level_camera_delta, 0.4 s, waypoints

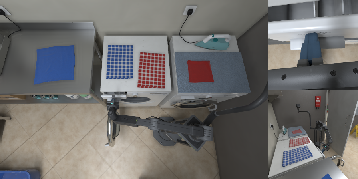R -171 1152 239, -7 65 76, 100 0 9, 0. Camera 1957, 0 96 28, 100 0 0

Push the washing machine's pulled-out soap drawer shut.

R500500531500500500501
